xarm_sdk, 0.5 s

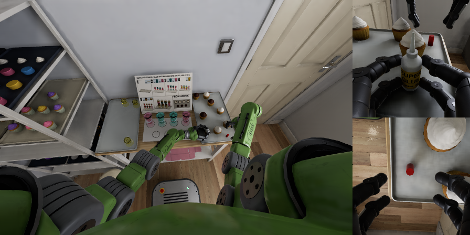R 426 -428 67, 0 0 -100, 100 8 0, 66, tips 19 -41 146, 18 41 146, -18 41 146, -18 -41 146. L 458 -261 35, 13 -96 -25, -99 -14 -1, 22, tips 19 19 146, 18 -19 147, -18 -20 146, -18 19 147. Base. Camera 103 -8 807, 54 -5 -84, -9 -100 0
right.set_servo_cartesian([426.2, -427.8, 67.0, -179.8, 0.2, 94.8])
right.set_gripper_position(442)
right.move_thumb(18.6, -40.5, 146.4)
right.move_index(18.4, 41.0, 146.1)
right.move_middle(-18.4, 41.0, 146.3)
right.move_ring(-18.4, -40.5, 146.0)
left.set_servo_cartesian([457.5, -260.8, 35.4, -178.8, -75.4, -83.3])
left.set_gripper_position(150)
left.move_thumb(19.1, 19.3, 146.1)
left.move_index(18.4, -19.0, 146.7)
left.move_middle(-18.4, -19.9, 146.3)
left.move_ring(-18.4, 18.6, 146.6)
base.move(0.0, 0.0, 0.0)

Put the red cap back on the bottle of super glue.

right.set_servo_cartesian([426.1, -428.4, 54.8, -179.8, 0.2, 94.8])
right.set_gripper_position(209)
right.move_thumb(18.6, -23.5, 146.5)
right.move_index(18.4, 21.5, 146.2)
right.move_middle(-18.4, 21.5, 146.4)
right.move_ring(-18.4, -21.1, 146.1)
left.set_servo_cartesian([457.4, -260.8, 35.4, -178.9, -75.5, -83.2])
left.set_gripper_position(50)
left.move_thumb(19.2, 15.4, 145.0)
left.move_index(17.4, -11.8, 144.6)
left.move_middle(-19.4, -14.2, 144.5)
left.move_ring(-19.4, 12.6, 144.9)
base.move(0.1, 0.0, 0.0)
